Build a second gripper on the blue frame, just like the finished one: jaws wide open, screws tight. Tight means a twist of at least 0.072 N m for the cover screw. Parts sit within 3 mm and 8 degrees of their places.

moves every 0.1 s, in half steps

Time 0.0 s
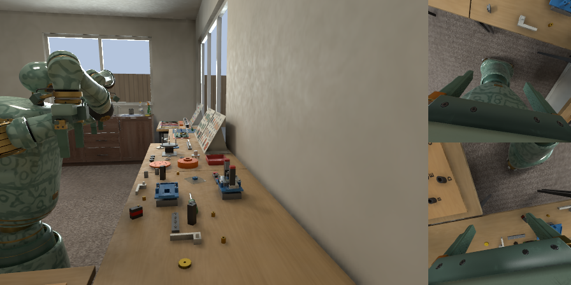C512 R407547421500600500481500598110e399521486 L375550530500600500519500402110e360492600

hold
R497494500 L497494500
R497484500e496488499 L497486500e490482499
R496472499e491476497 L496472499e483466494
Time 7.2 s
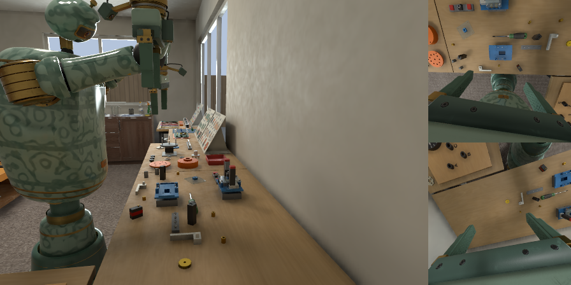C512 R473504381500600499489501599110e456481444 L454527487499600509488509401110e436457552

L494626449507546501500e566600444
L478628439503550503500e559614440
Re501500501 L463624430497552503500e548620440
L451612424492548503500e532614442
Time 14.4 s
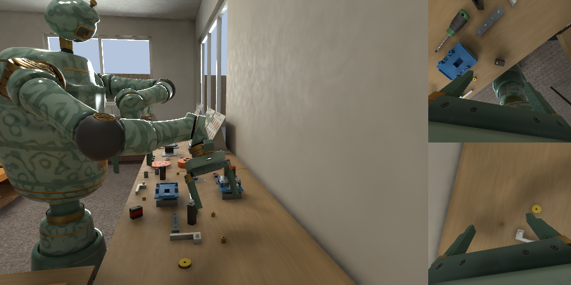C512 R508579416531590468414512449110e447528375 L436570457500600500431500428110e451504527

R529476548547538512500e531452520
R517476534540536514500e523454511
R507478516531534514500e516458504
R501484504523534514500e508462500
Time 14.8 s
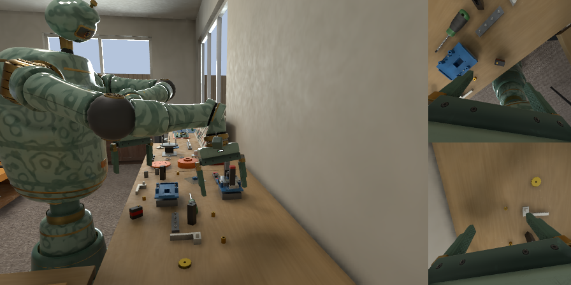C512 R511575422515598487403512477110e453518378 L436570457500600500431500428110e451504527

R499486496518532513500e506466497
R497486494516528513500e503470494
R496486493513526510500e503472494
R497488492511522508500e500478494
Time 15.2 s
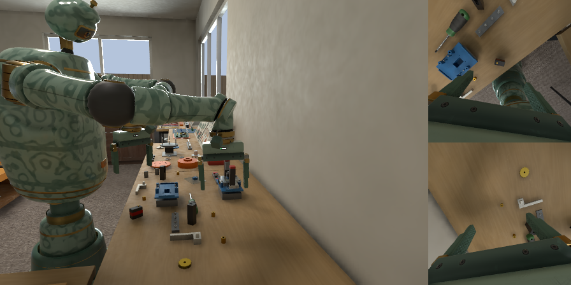C512 R511572421505600495400505499110e454511377 L436570457500600500431500428110e451505527

R499488493510518507500e500484497
R499490496506516506500e501486499
R500492497504512504500e501488499
R500494497503508503500
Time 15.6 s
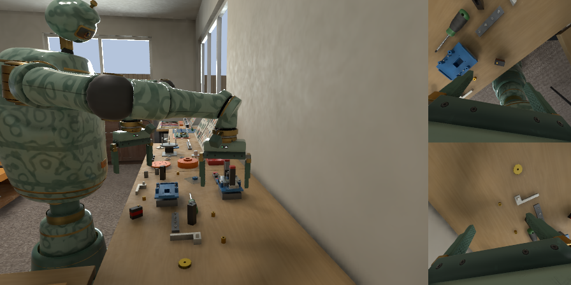C512 R511571420500600500400501510110e454508376 L436570458500600500431500428110e451505528

hold
hold
hold
hold
R501526499500500500493 L500522500500500500495
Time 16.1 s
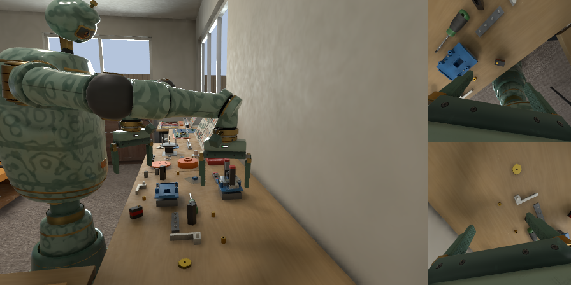C512 R511571420500600500401500510110e454508376 L436570457500600500431500428110e451504528

R504558499500500500460 L500548500500500500462
R501586499500500500460 L503574500
R499600496500500500460 L503588500500500500481
R497606497501498499467 L500590500500500500500
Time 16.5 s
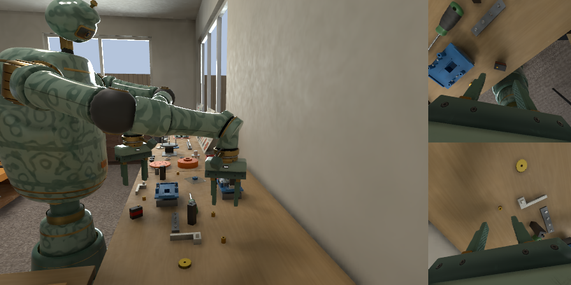C512 R512587419499600500401499511036e454517379 L437584457500600500431500428058e450515527

R499602501 L499580499e484564499
R497582503 L499564501
R497560503 L497548503
R499532501 L499526501
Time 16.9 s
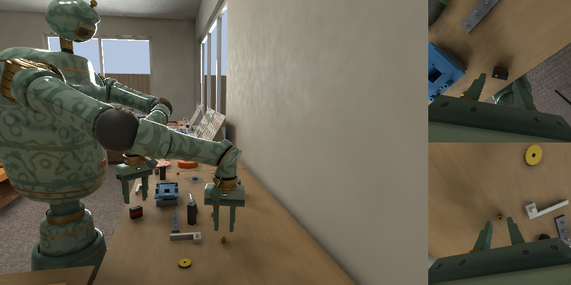C512 R511605420500600500400500510032e453526383 L437599458500600500431500428058e447525526

R499510501
hold
hold
hold
hold
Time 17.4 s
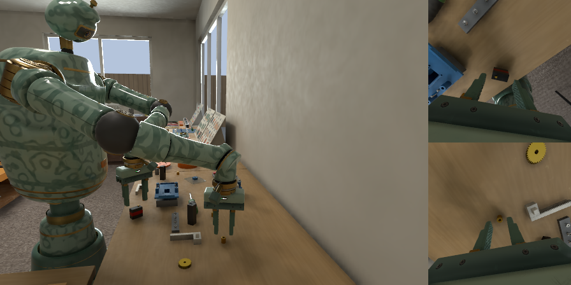C512 R511607420500600500400500510032e453527384 L437600458500600500431500428058e446526527

L497510500
L497522500
L497526500500502500500
L500524500
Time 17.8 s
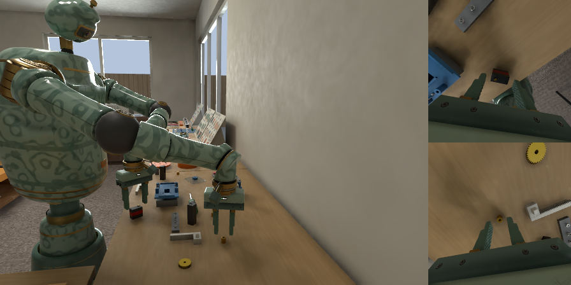C512 R511607420500600500400500510032e453527384 L436604457500600500431500428058e446529526

L500518500
L499510501500500500470
hold
hold
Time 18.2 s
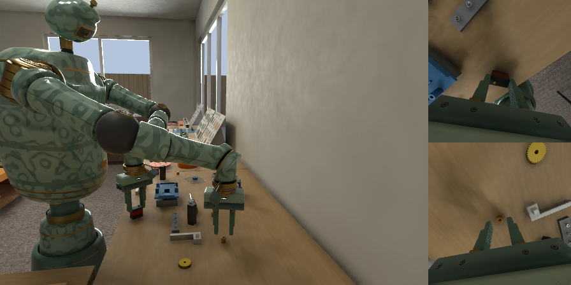C512 R511607420500600500400500510032e453527384 L436606458500600500430500428039e445530526

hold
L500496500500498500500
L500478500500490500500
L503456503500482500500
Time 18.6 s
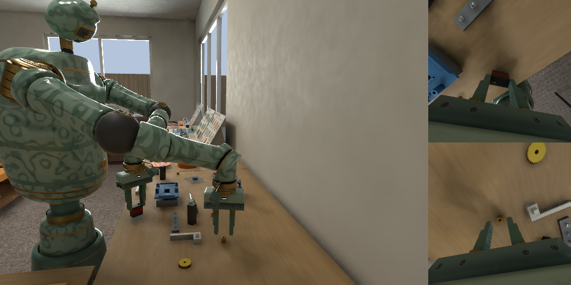C512 R511607420500600500400500510032e453527384 L437603458500600500434500425039e445529526

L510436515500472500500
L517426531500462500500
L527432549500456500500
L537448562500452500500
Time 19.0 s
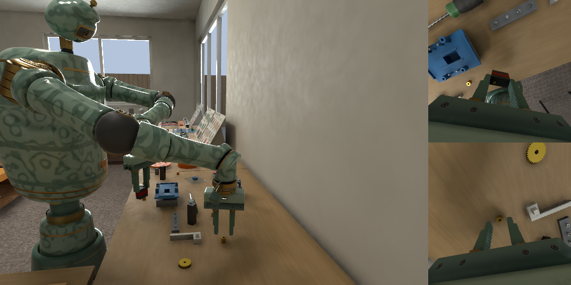C512 R511607420500600501400500510032e453527384 L440591464500600499454500411039e449518533

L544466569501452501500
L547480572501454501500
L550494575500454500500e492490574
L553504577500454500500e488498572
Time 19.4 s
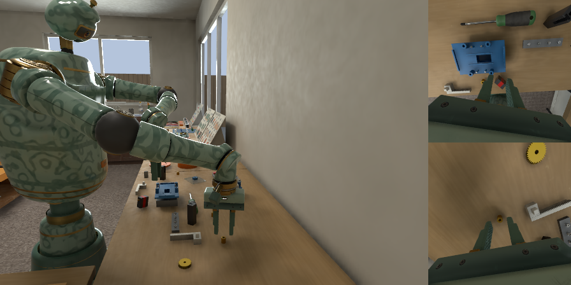C512 R511607420500600501400500510032e453527384 L451586481500600499491499400028e449512549

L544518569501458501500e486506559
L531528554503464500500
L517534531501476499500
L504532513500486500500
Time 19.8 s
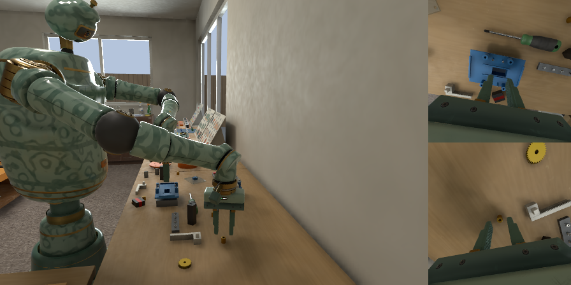C512 R511607420500600500400500510032e453527384 L457591491500600500513500401028e447514558

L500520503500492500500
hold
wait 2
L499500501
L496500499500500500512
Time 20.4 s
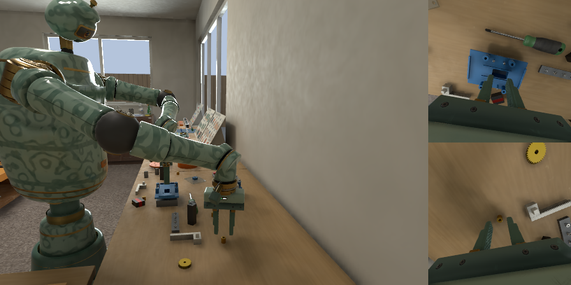C512 R511607420500600500400500510032e453527384 L457594491500600500517500401028e446516558

L474500492
L449498483500500500515
L429500475
L421500469
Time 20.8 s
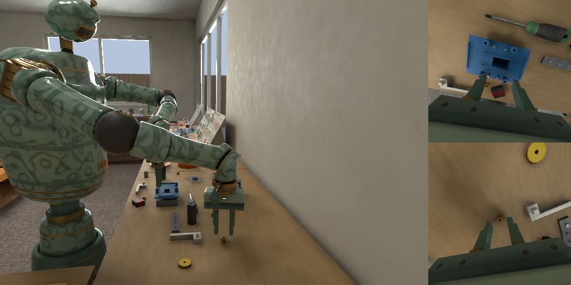C512 R511607420500600500400500510032e453527384 L450594489500600500517500401054e447516556

L425500471
L438500478
L463500489
hold
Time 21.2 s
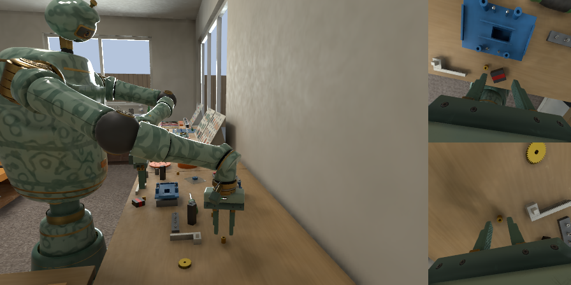C512 R511607420500600500400500510032e453527384 L435594483500600500517500401054e448517550

L499498499
hold
L499498499500504500500
L497498497500514500500
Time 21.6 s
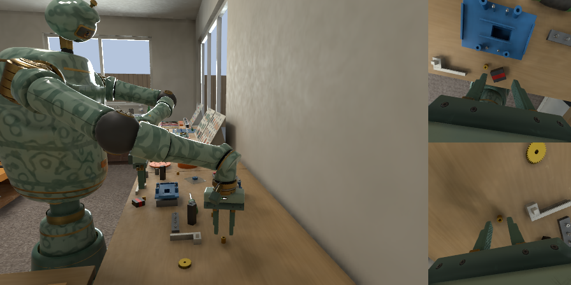C512 R511607420500600500400500510032e453527384 L435594483500600500516500401054e448517550

L494496494500528503503
L493500490500542506500
L493508487500550506495e497520489
L493514490501556507500
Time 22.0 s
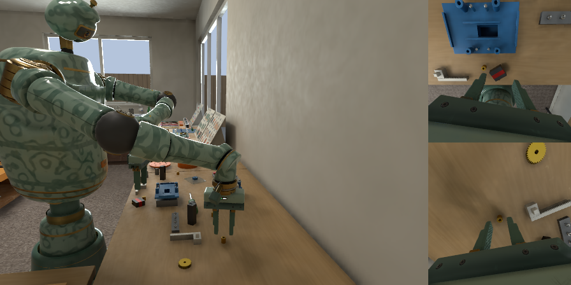C512 R511607420500600500400500510032e453527384 L434595481497600501488500401052e448519548

L491518494501560507500
L494520497503560508500
L496520499504558507500
L499518499503554506500
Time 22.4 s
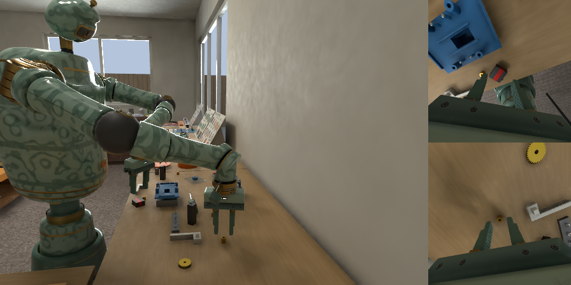C512 R511607420500600500400500510032e453527384 L433599480492600505447500416051e448523545

L500518500504548504500
L499520501503534503503
L499520501501520501500
L499512501500510500497
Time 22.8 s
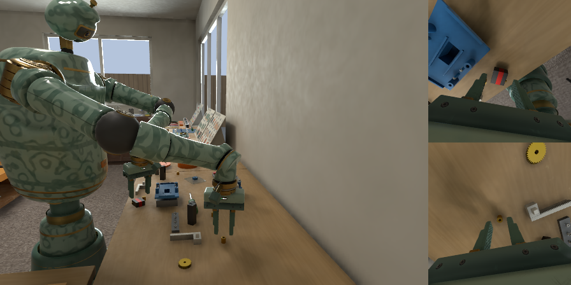C512 R511607420500600500400500510032e453527384 L433603480491599509426500433054e447526542

hold
L499500499
hold
hold
hold
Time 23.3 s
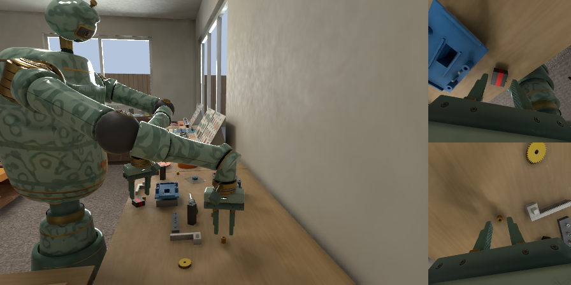C512 R511607420500600500400500510032e453527384 L433604480491599509425500434050e447526542

L497510503
L493520504
L493528504
L494530503
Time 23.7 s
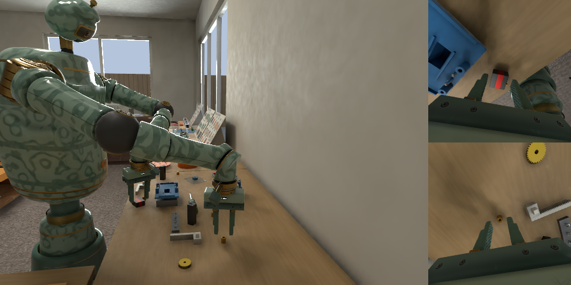C512 R511607420500600500400500510032e453527384 L432609480492599509425500434050e446529542

L497526503
L499518501
L499510501
L499506501500500500474e496510501
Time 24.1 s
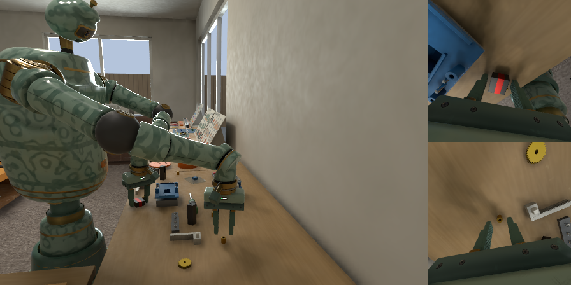C512 R511607420500600500400500510032e453527384 L432612481491599509425500434050e445532542

Le496508501
hold
hold
L500494500
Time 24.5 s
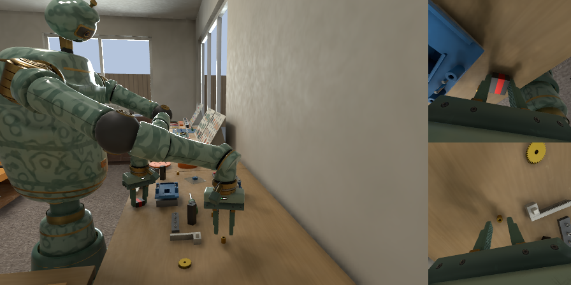C512 R511607420500600500400500510032e453527384 L432612481491599510425500434035e444533543

L500470500
L500444503500506500500
L506426520500522500500
L514422540501538501500
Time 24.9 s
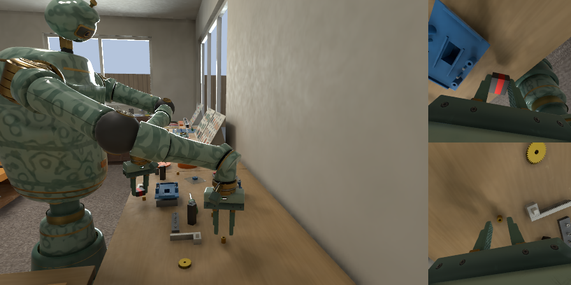C512 R511607420500600501400500510032e453527384 L433600483493599510418500442035e447525545

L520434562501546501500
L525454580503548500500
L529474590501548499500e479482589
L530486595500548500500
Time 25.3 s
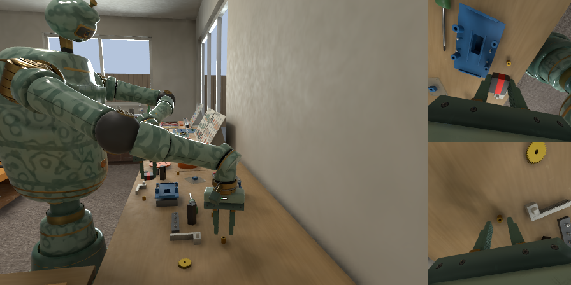C512 R511607420500600501400500510032e453527384 L439592500497599512403500474035e445517560

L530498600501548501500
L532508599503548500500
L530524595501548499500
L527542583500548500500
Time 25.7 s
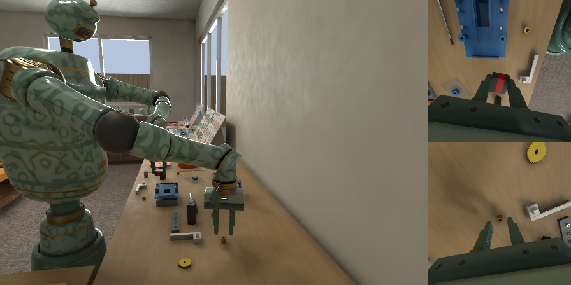C512 R511607420500600500400500510032e453527384 L445595521501599512400500509035e435517580

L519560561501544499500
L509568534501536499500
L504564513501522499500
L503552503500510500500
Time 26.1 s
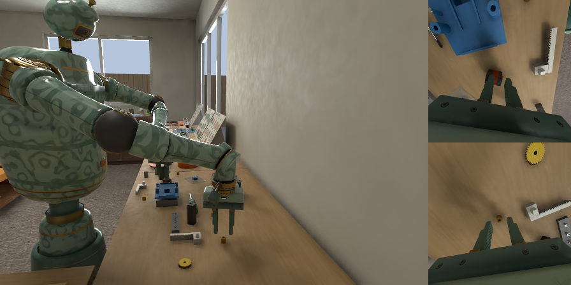C512 R510606420501600501400501510032e453527384 L447604527506599512405502531023e428523586

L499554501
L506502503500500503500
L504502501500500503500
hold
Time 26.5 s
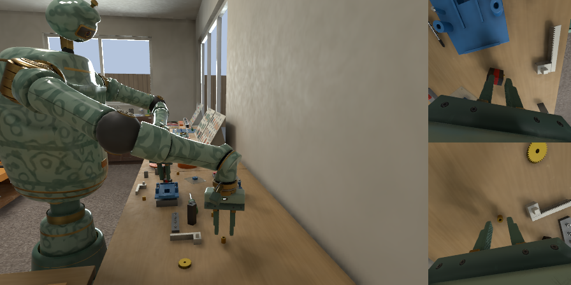C512 R511607420500600500400500510032e453527384 L449604527506599512405502531023e428523586

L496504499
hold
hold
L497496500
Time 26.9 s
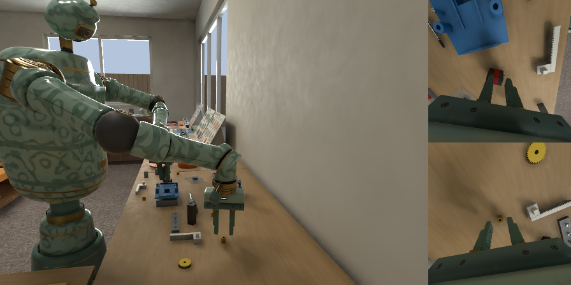C512 R511607420500600500400500510032e453527384 L448604527506599512405502531024e428523586

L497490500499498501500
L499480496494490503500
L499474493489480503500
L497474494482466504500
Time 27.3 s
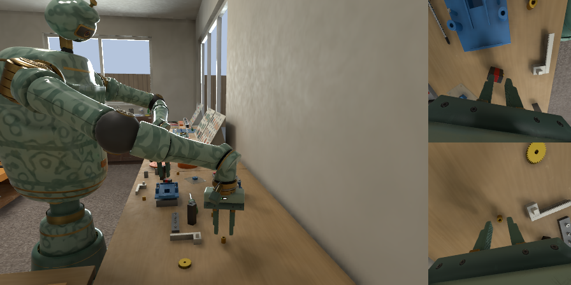C512 R511607420500600500400500510032e453527384 L448599526504600507402502521024e427521588

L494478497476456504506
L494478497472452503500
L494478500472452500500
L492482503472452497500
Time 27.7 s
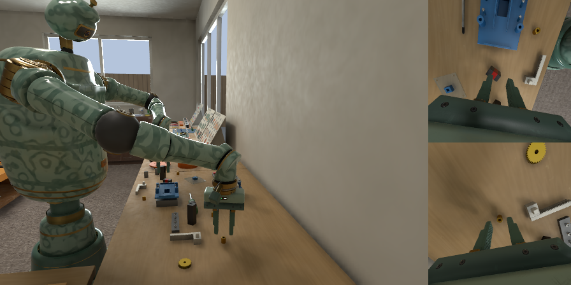C512 R511607420500600500400500510032e453527384 L447595526503599490401502490030e419520596

L489488503470452496500
L487498504472452492500
L489508506473452490503
L492514506474452489500
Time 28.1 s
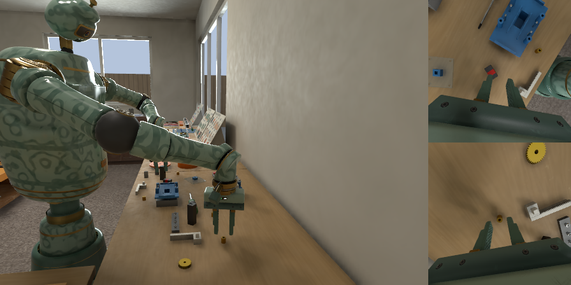C512 R511607420500600500400500510032e453527384 L445595527515595473411501455030e406521604

L496516504474450486504
L500518503476450482500
L504518501479452479500
L506516503480452477500
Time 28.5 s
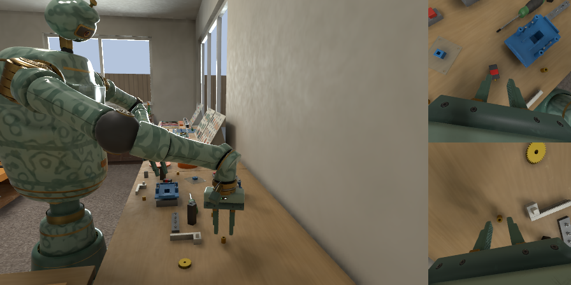C512 R511607420500600500400500510032e453527384 L445599528540585467436500423034e394526607

L506514503481452476500
R500498500 L506514503484454476500
L507514501489458477500
L507518501493468482500
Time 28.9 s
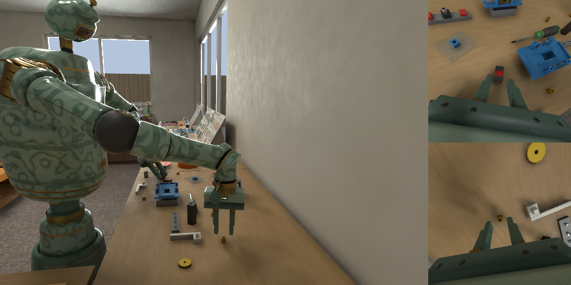C512 R511606420500600500400500510032e453527384 L446602529561575474461500408034e386535605

L503520500496478487500
L500514500
hold
hold
hold
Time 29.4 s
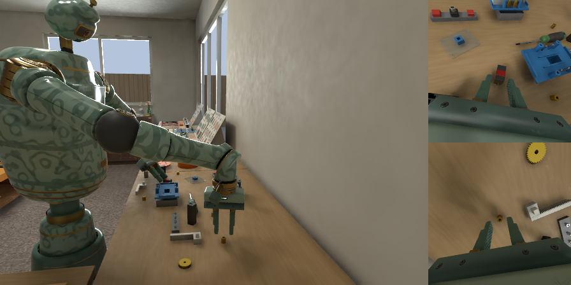C512 R511607420500600500400500510032e453527384 L447605529567571479470500405034e384539603

L508508497500496497500
L518516496500492497500
L523520494e518518484
L523522494500498500500
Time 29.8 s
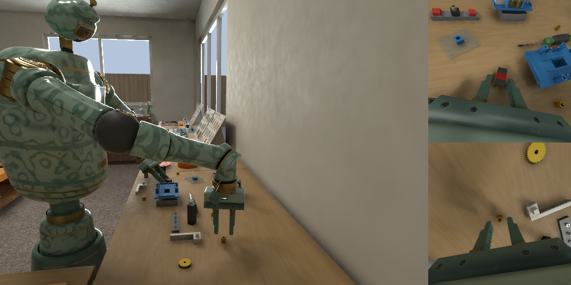C512 R511606420500600500400500510032e453527384 L450608528569570481473500404034e386543600

L518518496
L513512499
L508506500
L504504499500500500475
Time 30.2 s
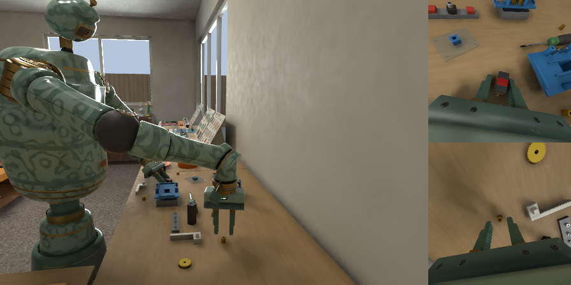C512 R511607420500600500400500510032e453527384 L453611528569570481473500404034e388544599

hold
hold
L499500501
L499498501
L499482501501498504500
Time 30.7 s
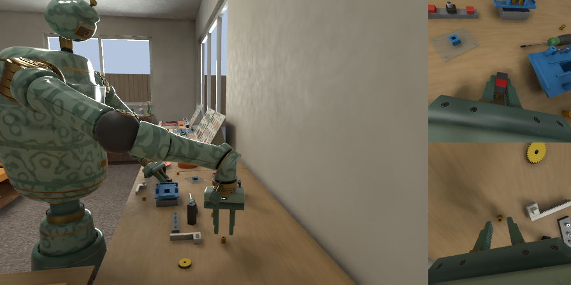C512 R511607420500600500400500510032e453527384 L453611528569570481473500404019e388544599

L500468500504494513500
L500476503509490531500
L499492504510486547500
L496502504512484556500e569494476
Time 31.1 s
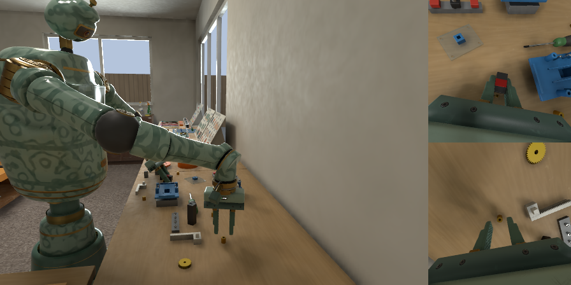C512 R511606420500600500400500510032e453527384 L453607528554583489480500402019e395543598

L496504504512482559500
L493502504509482562500
L492502503506482562500
L493500501505482561500
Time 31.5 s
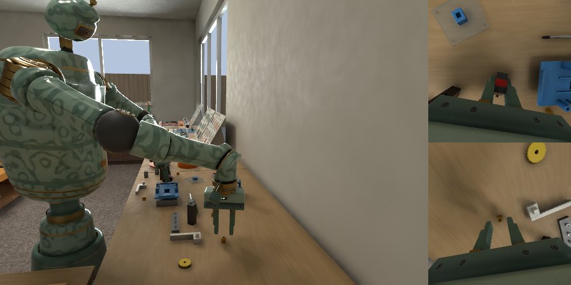C512 R511607420500600500400500510032e453526384 L452608529514599499493500400019e409541592

L496498499503482559500
L496498499502482561500
L493498499499480561500
L491496497495480559500
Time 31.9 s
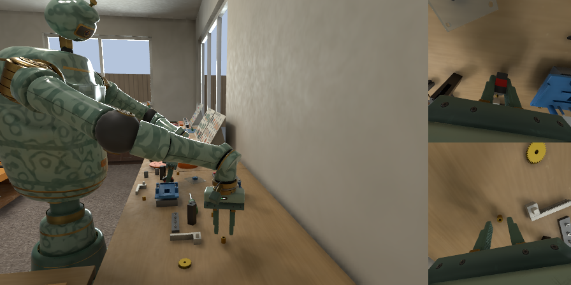C512 R511607420500600500400500510032e453526384 L451608529470595498507500400019e421539583

L491496497493482558500
L491498497492484554500
L493500499493486547500
L496508499495490531500
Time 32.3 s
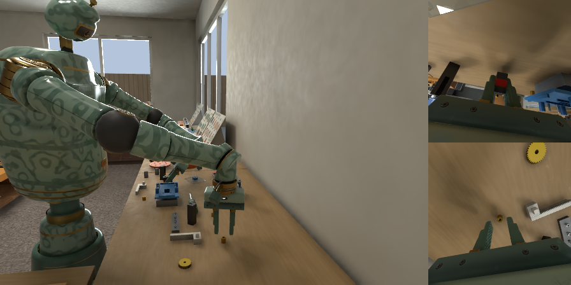C512 R511607420500600500400500510032e453526384 L449608529439579488518500402019e429539574

L497514500497494517500
L496512501
hold
hold
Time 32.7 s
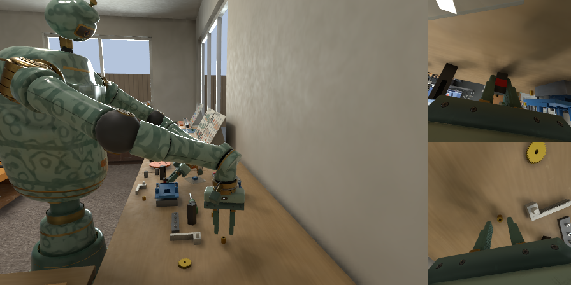C512 R511607420500600500400500510032e453526384 L449610529431571485522500402019e430541570

L500498500500500500500
hold
hold
L497502500499500490500
L496506499498500482500
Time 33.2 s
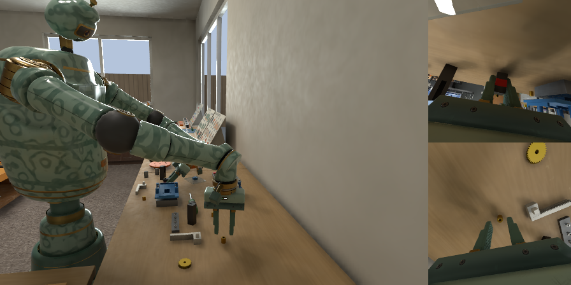C512 R511607420500600500400500510032e453526384 L449611529434574484522499402019e430541572

L497508500497500486500
L497506500499500496515
L497504500500500500513
hold
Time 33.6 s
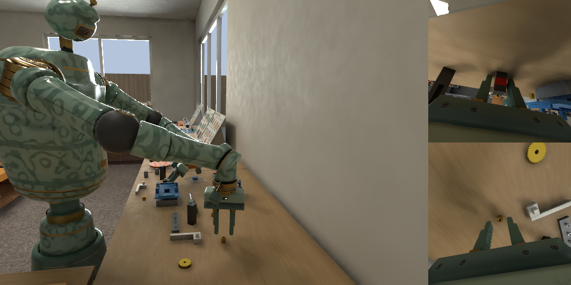C512 R511607420500600500400500510032e453526384 L448612529437576484521497402032e427541574

L500500500
L501498501
L509488503
L518478504500500500504
L527468504
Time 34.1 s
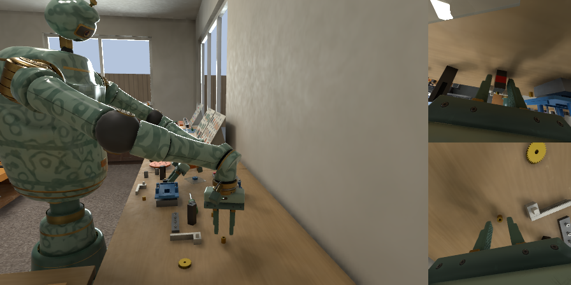C512 R511607420500600500400500510032e453526384 L450610529437576484522497402036e429540574

L530466504
L520478503
L506492500
hold
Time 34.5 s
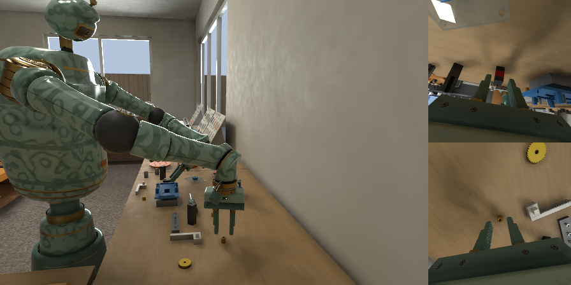C512 R511607420500600500400500510032e453526384 L455605530437576484522497402036e431537573

hold
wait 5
L492494500506500477500
L486486500512498453500
L482478502517498438500
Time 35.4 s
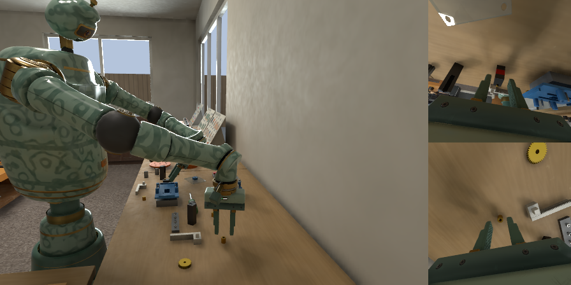C512 R511607420500600500400500510032e453527384 L453604530451586488521499402036e427536580

L483474500518500431500e442490567
L486474494515500433500e449496551
L487478493511502446500
L493484496504516467500
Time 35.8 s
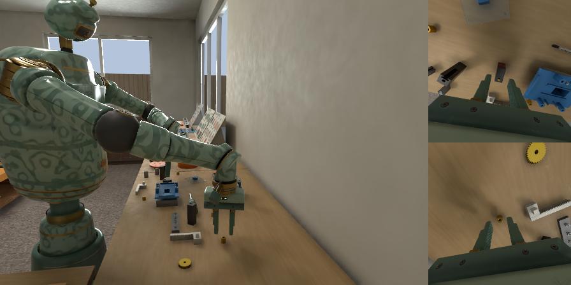C512 R511607420500600500400500510032e453527384 L450599529495600499521500402036e416534591

L499492499501534487504
L501500501501552499500
L499504501501564501507
L499504501499570501500
